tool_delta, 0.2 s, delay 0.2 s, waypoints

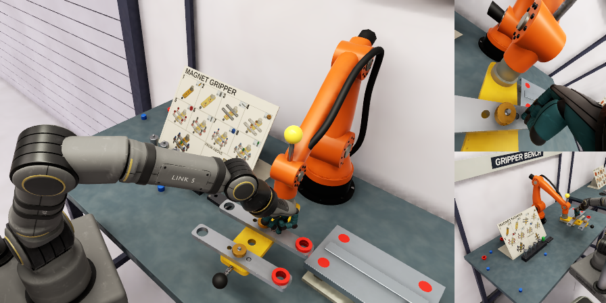R 124 620 540, 1 100 0, 96 -1 28, 0, tips 18 37 67, 15 39 104, 5 37 63. Base. Camera 782, 1 60 80, 100 -1 0

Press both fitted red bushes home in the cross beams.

R500498510502500500500t500501500i500502501m500500500 B500500500
